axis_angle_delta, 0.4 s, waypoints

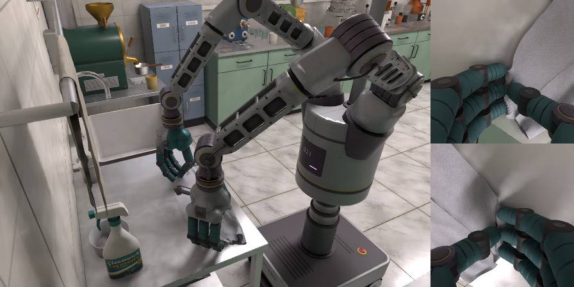R 725 -207 888, -1 1 -100, 68 -74 -1, 0, tips 0 -16 231, 37 5 234, 0 8 234, -37 5 234. L 746 199 889, 0 0 -100, -74 -67 0, 0, tips 0 22 231, 37 -6 234, 0 -6 234, -37 -5 234. Camera 1034 856 1695, -36 -78 -52, -91 42 0

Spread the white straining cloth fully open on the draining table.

right position: -0.1 0.0 -0.5; rotation: -1.00 0.07 -0.05 0.3; thumb: 0.0 0.8 -0.3; index: 0.0 -0.4 -0.2; middle: 0.0 -0.3 -0.2; ring: 0.0 -0.4 -0.2
left position: -0.2 0.0 -0.7; rotation: 0.97 -0.22 -0.07 0.3; thumb: 0.0 -0.9 -0.3; index: 0.0 0.3 -0.2; middle: 0.0 0.4 -0.2; ring: 0.0 0.5 -0.2
